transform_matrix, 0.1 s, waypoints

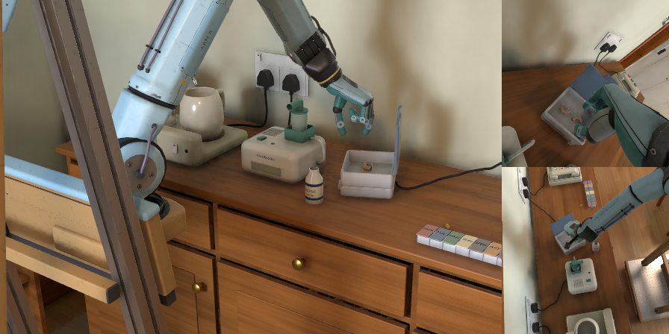R 814 -202 992, 0 0 -100, 55 -83 0, 21, tips 15 22 124, 15 72 126, 7 43 74, -10 40 66, -22 39 60. Camera -697 -1053 1641, 73 56 -39, 60 -80 -3
matrix: 0.834 0.552 0.004 0.814 0.552 -0.834 0.000 -0.202 0.004 0.002 -1.000 0.992; gripper: 0.021; thumb: 0.015 0.022 0.124; index: 0.015 0.072 0.126; middle: 0.007 0.043 0.074; ring: -0.010 0.040 0.066; little: -0.022 0.039 0.060

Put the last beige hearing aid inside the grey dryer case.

matrix: 0.834 0.552 0.000 0.781 0.552 -0.834 0.001 -0.184 0.001 -0.001 -1.000 1.021; thumb: 0.015 0.023 0.124; index: 0.015 0.071 0.126; middle: 0.007 0.043 0.073; ring: -0.010 0.041 0.065; little: -0.022 0.039 0.059
